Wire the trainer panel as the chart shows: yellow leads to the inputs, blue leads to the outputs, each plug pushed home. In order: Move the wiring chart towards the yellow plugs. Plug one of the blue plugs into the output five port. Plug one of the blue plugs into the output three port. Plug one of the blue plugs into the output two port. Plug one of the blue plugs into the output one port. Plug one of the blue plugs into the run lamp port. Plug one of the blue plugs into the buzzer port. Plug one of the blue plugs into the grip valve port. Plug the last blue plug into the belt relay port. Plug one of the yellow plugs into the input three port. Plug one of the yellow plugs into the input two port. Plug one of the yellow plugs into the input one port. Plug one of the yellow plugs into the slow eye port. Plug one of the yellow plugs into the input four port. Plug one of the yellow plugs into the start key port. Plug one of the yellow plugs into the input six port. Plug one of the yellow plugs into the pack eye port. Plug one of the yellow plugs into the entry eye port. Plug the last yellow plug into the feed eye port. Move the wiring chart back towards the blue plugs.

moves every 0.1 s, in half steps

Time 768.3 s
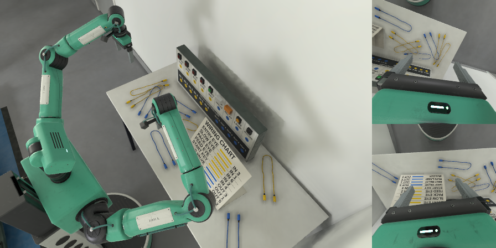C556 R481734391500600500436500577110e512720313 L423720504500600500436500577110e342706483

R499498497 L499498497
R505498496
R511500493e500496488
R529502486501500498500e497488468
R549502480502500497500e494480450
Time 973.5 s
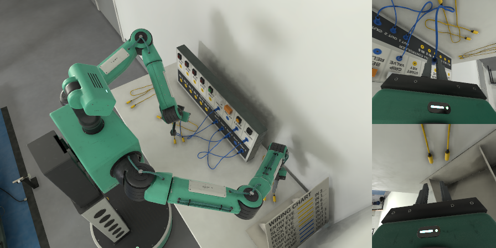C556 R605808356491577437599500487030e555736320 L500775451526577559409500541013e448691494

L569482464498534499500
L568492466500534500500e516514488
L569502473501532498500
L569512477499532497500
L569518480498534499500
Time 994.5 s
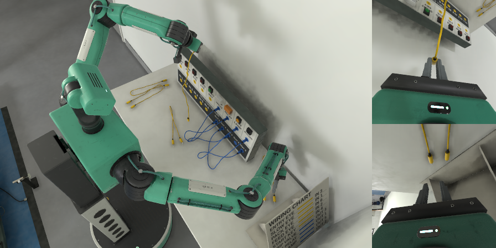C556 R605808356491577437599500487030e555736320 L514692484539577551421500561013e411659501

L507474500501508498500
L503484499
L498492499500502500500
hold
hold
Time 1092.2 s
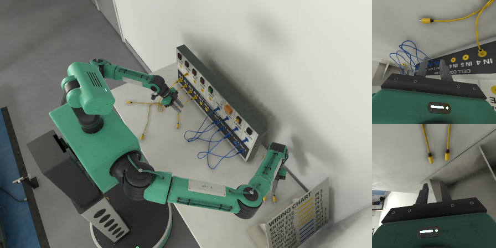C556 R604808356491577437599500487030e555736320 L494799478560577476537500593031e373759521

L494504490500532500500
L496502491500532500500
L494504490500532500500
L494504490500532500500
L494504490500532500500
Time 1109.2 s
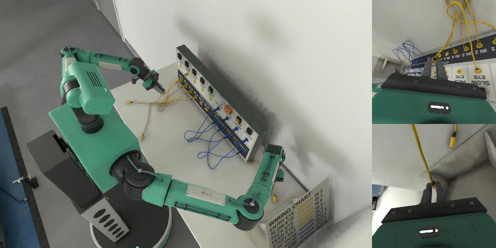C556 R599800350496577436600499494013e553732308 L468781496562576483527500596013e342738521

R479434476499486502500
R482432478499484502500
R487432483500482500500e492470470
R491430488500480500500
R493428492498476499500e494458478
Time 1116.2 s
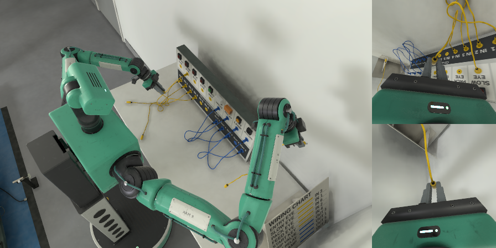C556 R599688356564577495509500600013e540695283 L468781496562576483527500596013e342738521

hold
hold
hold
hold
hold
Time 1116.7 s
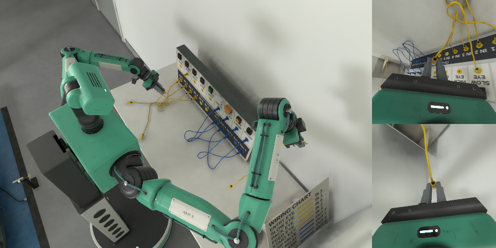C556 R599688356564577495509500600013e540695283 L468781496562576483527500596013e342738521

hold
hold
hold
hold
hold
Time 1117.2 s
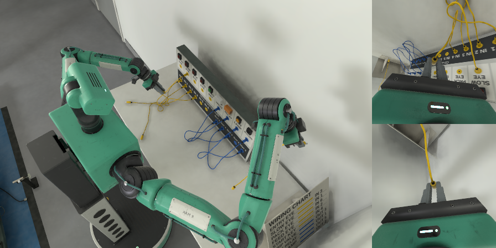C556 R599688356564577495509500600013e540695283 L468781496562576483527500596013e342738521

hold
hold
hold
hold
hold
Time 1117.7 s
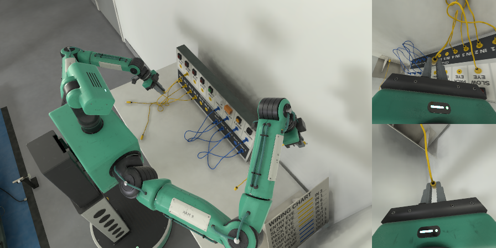C556 R599688356564577495509500600013e540695283 L468781496562576483527500596013e342738521

hold
hold
hold
hold
hold
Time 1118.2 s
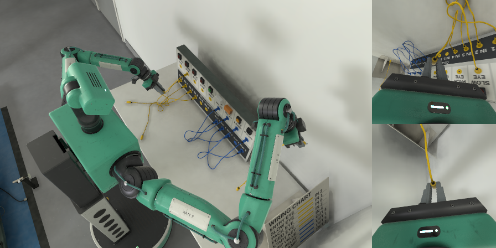C556 R599688356564577495509500600013e540695283 L468781496562576483527500596013e342738521

hold
hold
hold
hold
hold
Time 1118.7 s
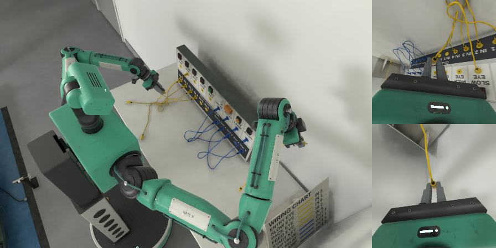C556 R599688356564577495509500600013e540695283 L468781496562576483527500596013e342738521

hold
hold
hold
hold
hold
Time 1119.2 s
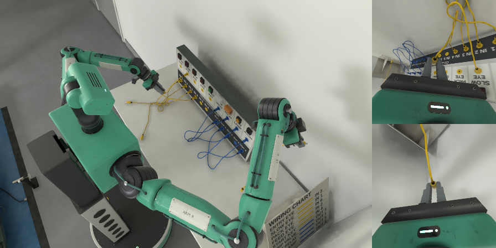C556 R599688356564577495509500600013e540695283 L468781496562576483527500596013e342738521

hold
hold
hold
hold
hold
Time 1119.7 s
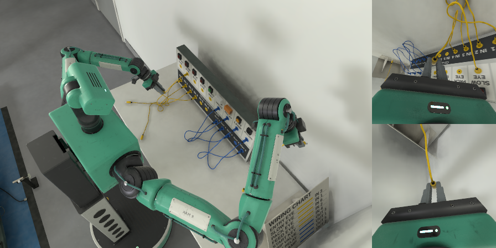C556 R599688356564577495509500600013e540695283 L468781496562576483527500596013e342738521

hold
hold
hold
hold
hold
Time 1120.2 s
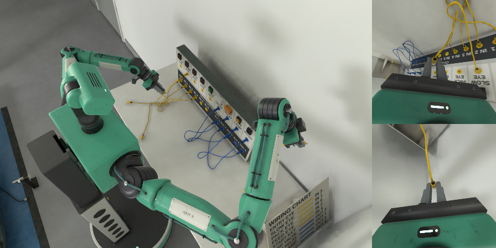C556 R599688356564577495509500600013e540695283 L468781496562576483527500596013e342738521

hold
hold
hold
hold
hold
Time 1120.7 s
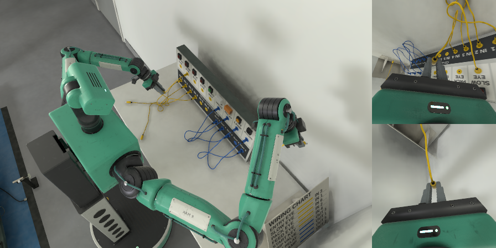C556 R599688356564577495509500600013e540695283 L468781496562576483527500596013e342738521

hold
hold
hold
hold
hold
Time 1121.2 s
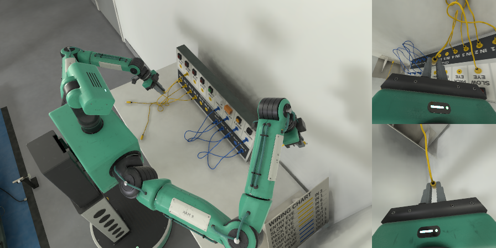C556 R599688356564577495509500600013e540695283 L468781496562576483527500596013e342738521

hold
hold
hold
hold
hold
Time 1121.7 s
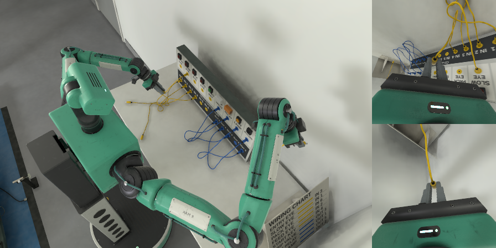C556 R599688356564577495509500600013e540695283 L468781496562576483527500596013e342738521

hold
hold
hold
hold
hold
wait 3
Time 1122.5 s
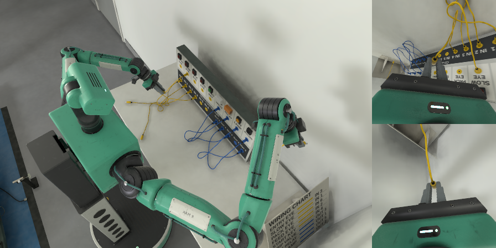C556 R599688356564577495509500600013e540695283 L468781496562576483527500596013e342738521

hold
hold
hold
hold
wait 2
R495498501500498500500
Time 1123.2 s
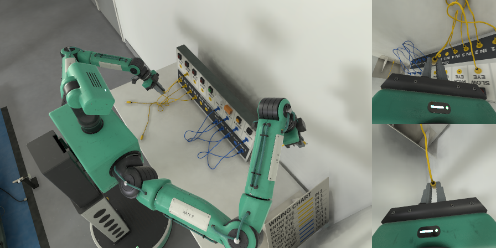C556 R599688356564577495509500600013e540695283 L468781496562576483527500596013e342738521

R488498505500496500500
R481498505500494500500
R473498507500494500500
R465498508500492500500
R459496511500490500500e495496493
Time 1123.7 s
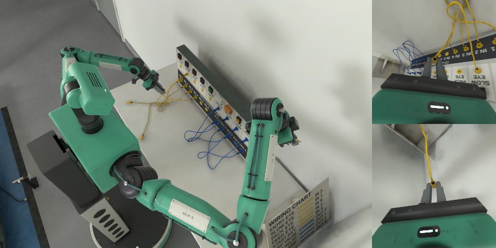C556 R593688358564577498503500600013e540695282 L468781496562576483527500596013e342738521

R454496515500486500500
R447496520500484500500
R441498522500484500500
R434498522500482500500
R431500523502482501500
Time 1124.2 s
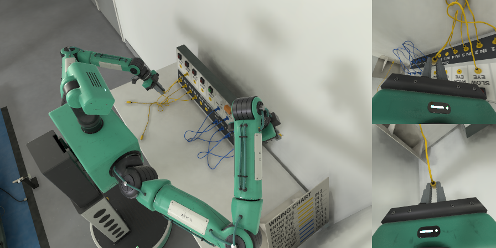C556 R578688364564576508487500599013e539695280 L468781496562576483527500596013e342738521

R430498522502480501500
R431498523500480500500e497490498
R434500527500480500500
R435500532499480502500
R436500535499482502500
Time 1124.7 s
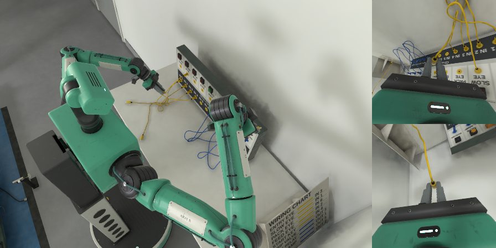C556 R561688371561576519470500595013e538693280 L468781495562576483527500596013e342738521

R440500537500482500500
R441500542500480500500
R443500543500482500500e505476524
R445500547502482501500
R447500548502482501500
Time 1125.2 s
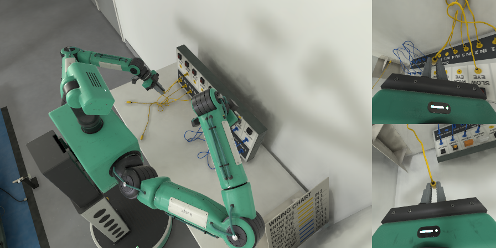C556 R546689383557576530455500589013e540688286 L468781496562576483527500596013e342738521

R448500551500482500500
R448500553500482500500
R448502553500482500500e508470542
R450502554500482500500
R450502554502482501500
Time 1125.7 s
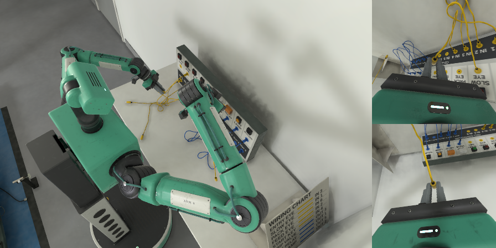C556 R533689398552576538441500581013e542680297 L468781496562576483527500596013e342738521

R451502553502482501500
R452502551500482500500e504476546
R450506550500482500500
R452510546500484500500
R457516542500484500500
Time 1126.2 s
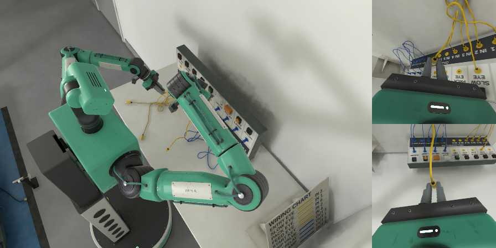C556 R521692411546577545429500571013e543674309 L468781496562576483527500596013e342738521

R464524539502486501500
R468530535502488501500
R469536533500490500500e507496536
R472540532500492500500
R477544533500494500500
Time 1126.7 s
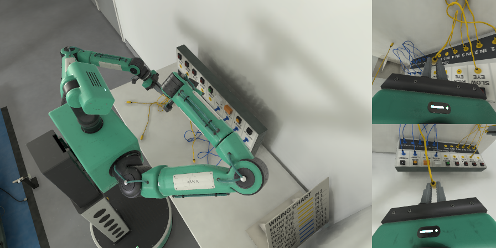C556 R513701422541576550423500564013e545673320 L468781496562576483527500596013e342738521

R480550530
R484554528500498500500
R486556529
R487556530e508510542
R488556532
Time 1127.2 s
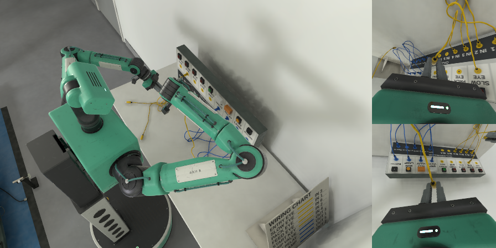C556 R509716430540577550422500563013e547675331 L468781496562576483527500596013e342738521

R489554535
R492554537
R492552537502502501500
R491554536
R489554535500502500500e500518556
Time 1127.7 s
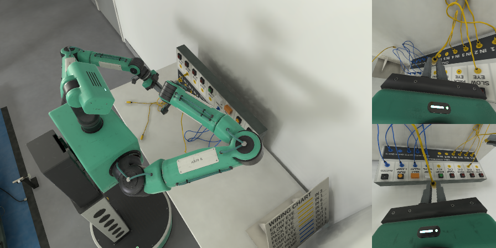C556 R507731441541577550423500564013e549680346 L468781496562576483527500596013e342738521

R491556536500502500500
R492554537501502498500
R493556535500504500500
R496556535502504501500e497528554
R497556533502506501500
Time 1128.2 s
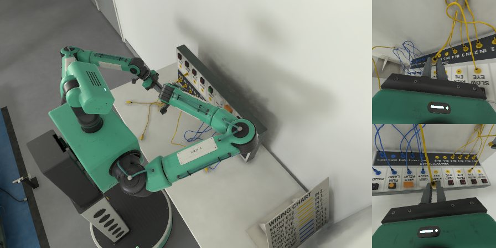C556 R506746452542577548425500566013e548686360 L468781496562576483527500596013e342738521

R497558533501506498500
R499558534500506500500
R499556534500506500500
R500556532500506500500e490534545
R501558531503508499500
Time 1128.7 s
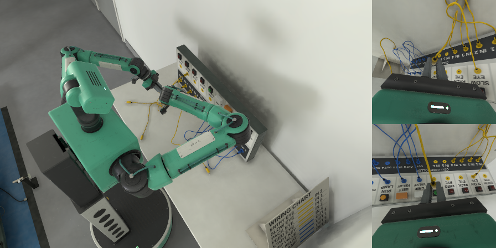C556 R506762461546577545429500571013e546695374 L468781496562576483527500596013e342738521

R501556531502508501500
R502556529500508500500e486538540
R504558530500508500500
R503560527500508500500
R505560524500508500500e488540532
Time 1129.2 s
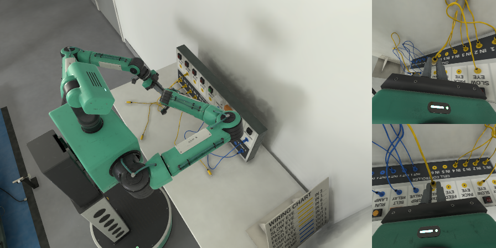C556 R506779470549577541435500576013e543706384 L468781496562576483527500596013e342738521

R505562519500508500500
R505562519503508499500
R506564517503506499500e489544524
R510562515500506500500 Le503504499
R513560514500508500500
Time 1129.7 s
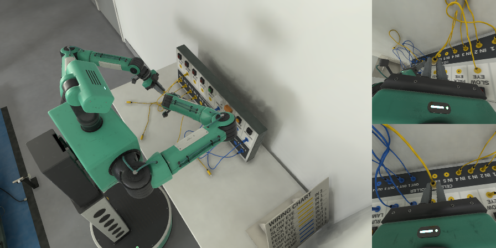C556 R509796475552577538441500581013e539717391 L468781496562576483527500596013e342737521

R515562513500508500500e489544515
R520554518502506501500
R522552517502504501500
R525546517500504500500
R527540518500504500500e489524512
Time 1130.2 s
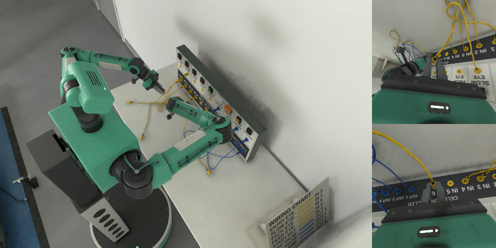C556 R514810481554577535445500584013e537728394 L468781496562576483527500596013e342738521

R527534518
R528526516
R527520513500502500500
R524516511
R519510511
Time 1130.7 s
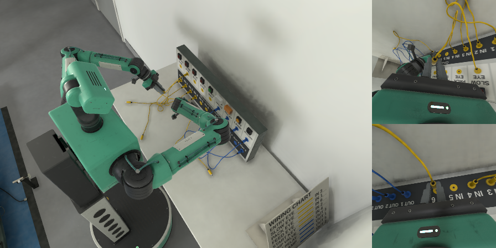C556 R521817485554577534447500585013e535732396 L468781496562576483527500596013e342738521

R516504509
R511500504
R506500501
hold
hold
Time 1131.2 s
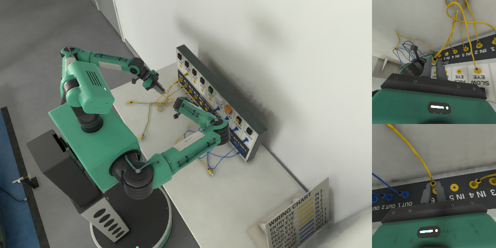C556 R524818487554577534446500584013e535733396 L468781496562576483527500596013e342738521

R499498497
hold
hold
hold
R500498496
R503498495
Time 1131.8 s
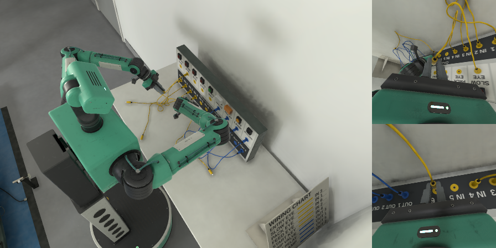C556 R524818487554577534446500584013e535733395 L468781496562576483527500596013e342738521

hold
hold
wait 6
R501498498
R503498502
R504498505e496496507
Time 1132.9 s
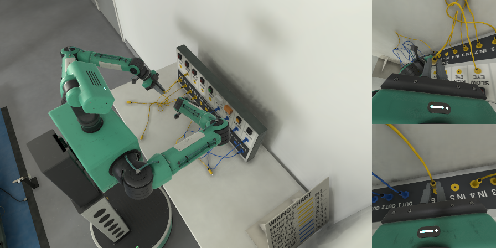C556 R524818487554577534446500584013e535733395 L468781496562576483527500596013e342738521

R506498506
R509496505
R510494503
R508496502
R508498502
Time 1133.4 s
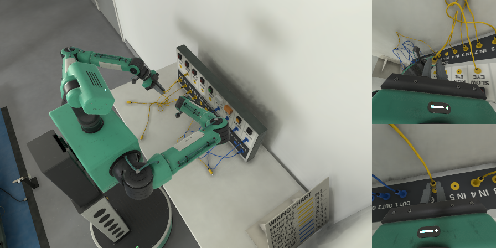C556 R526818488554577534446500584013e535732396 L468781496562576483527500596013e342739521

R507498504
R506498501
R504498500
hold
R503498499
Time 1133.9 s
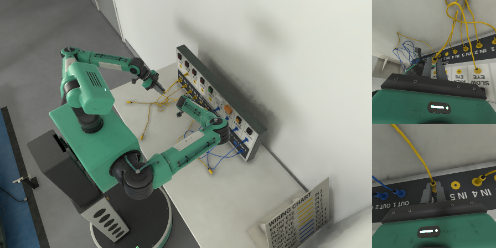C556 R528818490554577534447500584013e535733396 L468781496562576483527500596013e342739521

R503498499
R504498500
R504498500
R504498500
hold
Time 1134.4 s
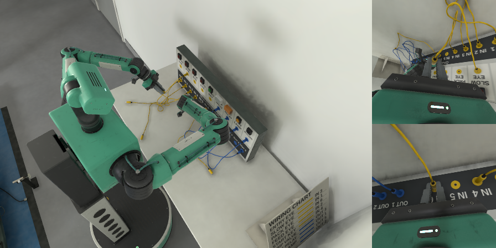C556 R529818490554577534446500584013e535733396 L468781496562576483527500596013e342739521

R505498499
R507498500
R507498500
R507498500501500498500
R509498501
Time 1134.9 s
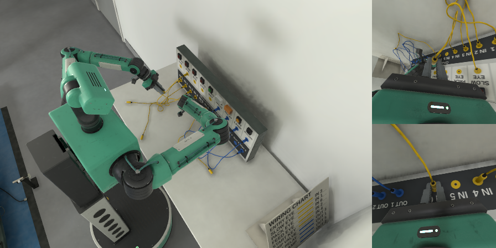C556 R529818491554577534446500584013e535733396 L468781496562576483527500596013e342739521

R510498503
R510498503
R510498503
R511498504
R512498503
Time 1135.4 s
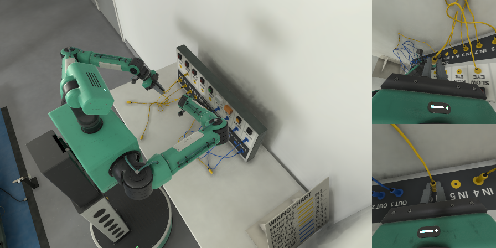C556 R530818491554577534446500584013e534733396 L468781496562576483527500596013e342739521

R514498504
R514498504
R511498504
R511498504
R513498505
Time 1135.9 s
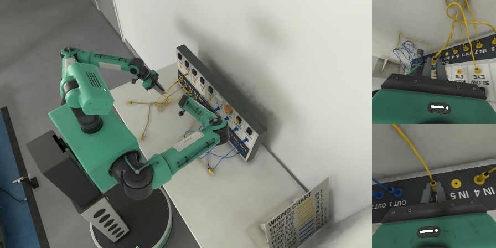C556 R531818492554577534446500584013e534733396 L468780496562576483527500596013e342739521

R516498505e496496502
R518498506
R519498507
R501498498501500498500
hold
